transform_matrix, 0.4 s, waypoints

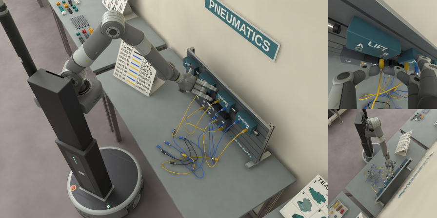R 422 -600 277, 39 -66 -64, -44 -75 50, 6, tips 0 -18 159, 30 94 177, 0 11 161, -30 94 176. Base. Camera -719 -960 1515, 57 31 -76, 46 -89 -2
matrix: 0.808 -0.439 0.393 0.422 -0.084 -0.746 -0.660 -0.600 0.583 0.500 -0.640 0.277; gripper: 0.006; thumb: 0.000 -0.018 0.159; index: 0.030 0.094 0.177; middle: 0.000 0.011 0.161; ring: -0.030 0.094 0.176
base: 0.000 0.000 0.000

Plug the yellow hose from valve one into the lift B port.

matrix: 0.759 -0.449 0.471 0.428 -0.017 -0.737 -0.676 -0.604 0.651 0.505 -0.567 0.276; gripper: 0.000; thumb: 0.000 -0.004 0.148; middle: 0.000 -0.010 0.148; ring: -0.030 0.095 0.176
base: 0.000 0.000 0.001
